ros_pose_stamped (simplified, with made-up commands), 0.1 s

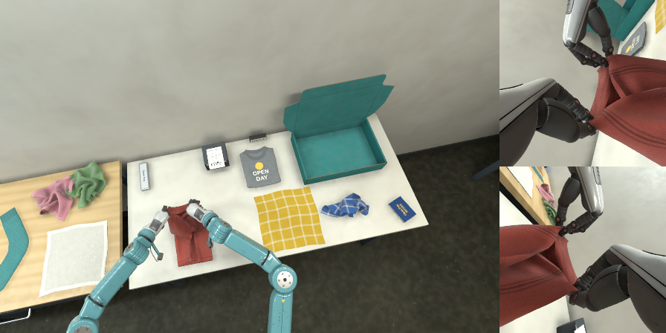R 796 -64 171, 59 4 -80, 53 74 42, 1, tips 14 34 125, 20 49 125, 3 51 127. L 794 71 170, 59 -1 -81, -59 68 -44, 0, tips 16 -38 125, 22 -51 126, 3 -48 125. Base. Camera 373 -268 1344, 43 -4 -90, -21 -98 -5
right_pose: {position: {x: 0.7960, y: -0.0636, z: 0.1709}, orientation: {x: 0.339, y: 0.887, z: 0.131, w: 0.284}}
right_gripper: {position: 0.0007}
right_thumb: {thumb_x: 0.0143, thumb_y: 0.0339, thumb_z: 0.1254}
right_index: {index_x: 0.0205, index_y: 0.0485, index_z: 0.1249}
right_middle: {middle_x: 0.0032, middle_y: 0.0508, middle_z: 0.1268}
left_pose: {position: {x: 0.7939, y: 0.0708, z: 0.1699}, orientation: {x: -0.378, y: 0.872, z: -0.129, w: 0.282}}
left_gripper: {position: 0.0000}
left_thumb: {thumb_x: 0.0155, thumb_y: -0.0379, thumb_z: 0.1251}
left_index: {index_x: 0.0224, index_y: -0.0514, index_z: 0.1260}
left_middle: {middle_x: 0.0031, middle_y: -0.0476, middle_z: 0.1251}
base: {forward: 0.0000, left: 0.0000, turn_left: 0.000}

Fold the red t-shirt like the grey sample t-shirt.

right_pose: {position: {x: 0.8269, y: -0.0627, z: 0.1609}, orientation: {x: 0.340, y: 0.886, z: 0.132, w: 0.286}}
right_gripper: {position: 0.0000}
right_thumb: {thumb_x: 0.0171, thumb_y: 0.0564, thumb_z: 0.1175}
right_index: {index_x: 0.0194, index_y: 0.0358, index_z: 0.1194}
right_middle: {middle_x: 0.0043, middle_y: 0.0430, middle_z: 0.1228}
left_pose: {position: {x: 0.8256, y: 0.0711, z: 0.1600}, orientation: {x: -0.378, y: 0.871, z: -0.131, w: 0.285}}
left_thumb: {thumb_x: 0.0170, thumb_y: -0.0571, thumb_z: 0.1178}
left_index: {index_x: 0.0199, index_y: -0.0377, index_z: 0.1210}
left_middle: {middle_x: 0.0041, middle_y: -0.0428, middle_z: 0.1225}
